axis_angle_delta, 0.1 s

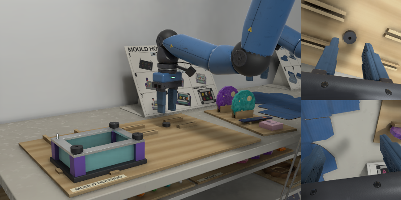R 485 -271 142, 0 0 -100, 0 100 0, 94. L 508 210 75, 0 1 -100, -9 100 1, 41. Base. Camera -318 960 345, 75 -62 -21, -63 -77 1

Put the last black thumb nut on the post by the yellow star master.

right position: 0.0 0.0 0.0
left position: 0.1 -0.1 -0.1; rotation: -0.45 -0.53 -0.72 0.7
base: 0.0 0.0 0.0
